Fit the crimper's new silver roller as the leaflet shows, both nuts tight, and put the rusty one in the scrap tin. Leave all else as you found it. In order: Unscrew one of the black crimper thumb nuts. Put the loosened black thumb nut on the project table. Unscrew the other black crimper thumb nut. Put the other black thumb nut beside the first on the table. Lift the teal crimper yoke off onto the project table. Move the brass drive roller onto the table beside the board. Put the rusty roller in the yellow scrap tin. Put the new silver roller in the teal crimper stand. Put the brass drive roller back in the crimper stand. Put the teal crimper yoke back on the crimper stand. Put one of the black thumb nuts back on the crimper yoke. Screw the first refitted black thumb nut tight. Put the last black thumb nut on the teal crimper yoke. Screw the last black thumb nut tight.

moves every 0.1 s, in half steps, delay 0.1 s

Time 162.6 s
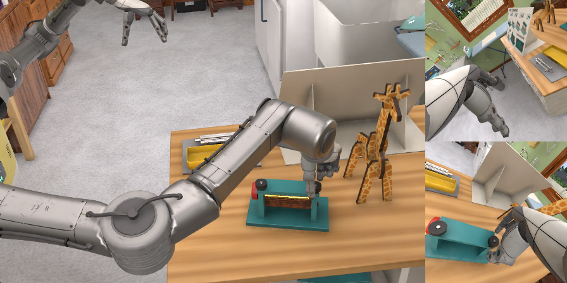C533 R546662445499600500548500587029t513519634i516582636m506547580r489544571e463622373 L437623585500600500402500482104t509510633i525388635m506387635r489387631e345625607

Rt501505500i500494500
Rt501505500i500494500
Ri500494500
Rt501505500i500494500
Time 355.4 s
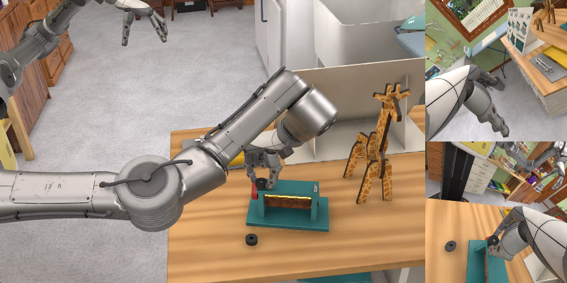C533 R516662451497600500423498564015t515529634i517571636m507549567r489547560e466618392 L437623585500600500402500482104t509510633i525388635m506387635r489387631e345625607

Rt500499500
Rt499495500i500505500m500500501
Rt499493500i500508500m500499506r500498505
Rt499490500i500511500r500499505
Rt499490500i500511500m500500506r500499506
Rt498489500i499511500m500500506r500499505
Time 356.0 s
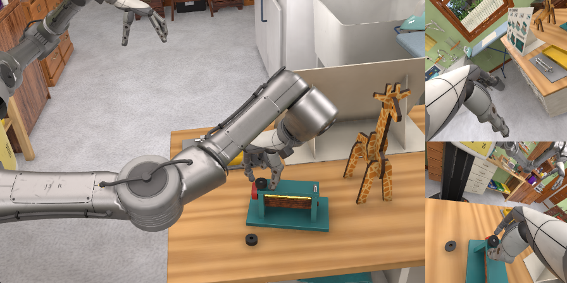C533 R516662451497600500423498564028t514520634i517581636m507548573r489546565e466618392 L437623585500600500402500482104t509510633i525388635m506387635r489387631e345625607

Rt498489500i499511500m499500506r500499505
Rt498489500i500511500m499499504r501498504
hold
Rm500500501
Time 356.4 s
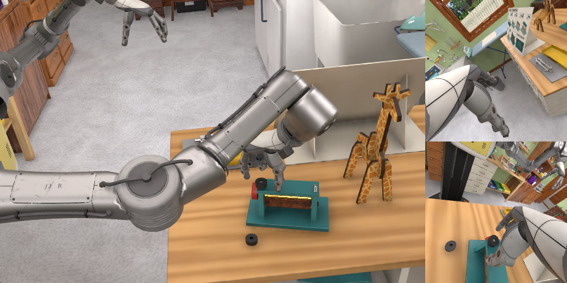C533 R516662451497600500423498564048t511507634i516595636m506547579r489544571e466618392 L437623585500600500402500482104t509510633i525388635m506387635r489387631e345625607

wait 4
Rt500501500i500498500
Rt501503500i500497500
hold
Ri500497500
Rt501503500i500497500
Ri500497500
Rt501503500i500496500
Rt501503500
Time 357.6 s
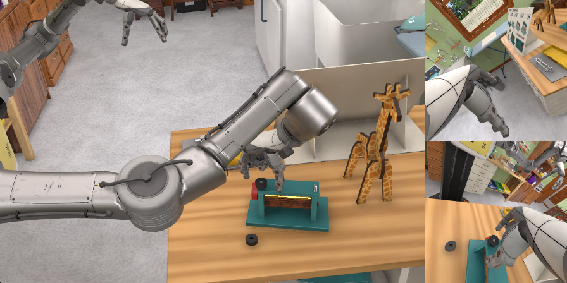C533 R516662451497600500423498564042t512510634i516590636m506547580r490543571e466618392 L437623585500600500402500482104t509510633i525388635m506387635r489387631e345625607

Ri500496500
Rt501502500i500496500
Rt501502500i500496500
Ri500495500
Rt501502500i500495500
Rt501503500i500494500
Ri500494500
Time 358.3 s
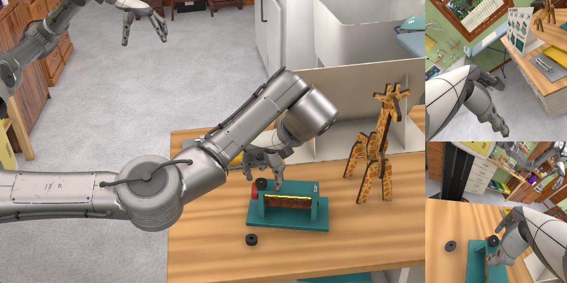C533 R516662451497600500423498564035t512513634i517582636m506547580r490543571e466618392 L437623585500600500402500482104t509510633i525388635m506387635r489387631e345625607

Rt501503500i500494500
Rt501503500i500494500
Rt501504500i500493499
Rt501504500i500493499
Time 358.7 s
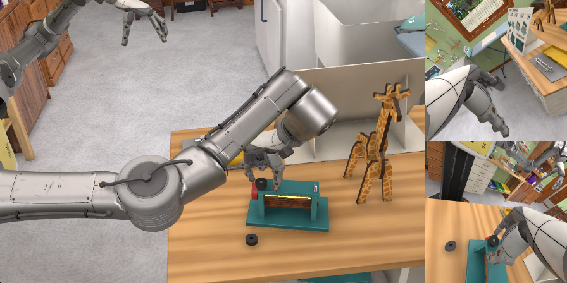C533 R516662451497600500423498564027t513517634i517575636m506547580r490543571e466618392 L437623585500600500402500482104t509510633i525388635m506387635r489387631e345625607

Rt501505500i500494500
Rt501505500
Rt501505500i500501500
Rt501505500
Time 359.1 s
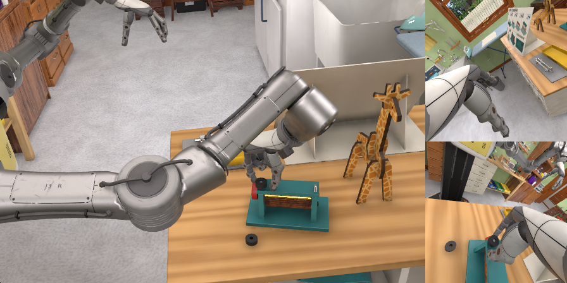C533 R516662451497600500423498564019t514523634i517570636m506547580r490543571e466618392 L437623585500600500402500482104t509510633i525388635m506387635r489387631e345625607

Rt501504500
Rt500504500i499501500
Rt500504500
Rt501504500
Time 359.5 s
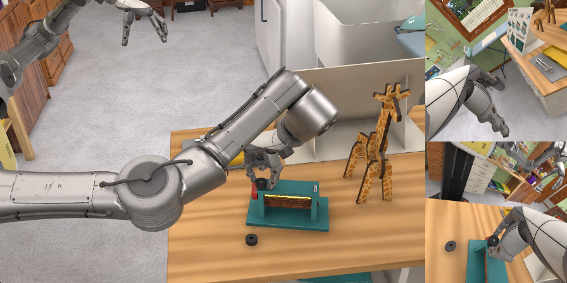C533 R516662451497600500423498564014t515529634i516572636m506547580r490543571e466618392 L437623585500600500402500482104t509510633i525388635m506387635r489387631e345625607

Rt501504500
Rt500502499i500497499
Rt500506498i501492498m500500498r500501498
Rt501510497i502489497m500500496r500500497
Rt501510498i502489497r500500497
Rt500510498m500500497r500500497
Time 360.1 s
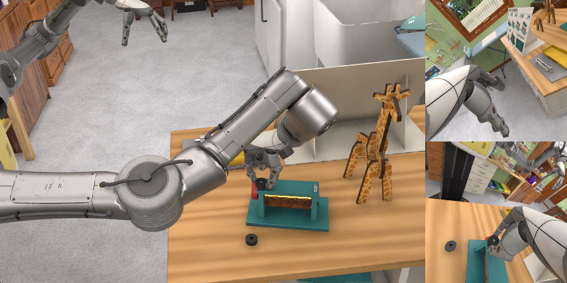C533 R516662451497600500423498564011t515531634i517569635m507548577r490543569e466618392 L437623585500600500402500482104t509510633i525388635m506387635r489387631e345625607

Rt501510498m500500497r500500497
Rt501510498m500500497r500500497
Rt501510498m500500497r500500497
Rt501510497m500500497r500501497
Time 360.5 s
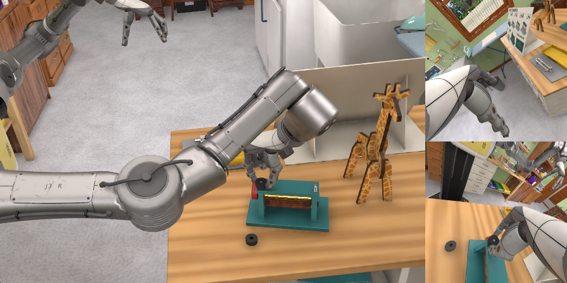C533 R516662451497600500423498564011t515531634i517569635m507548573r490544565e466618392 L437623585500600500402500482104t509510633i525388635m506387635r489387631e345625607

Rt501510497m500500497r500501497
Rt501510497m500500497
Rt501510498m500500497r499501498
Rt501510498m500501497
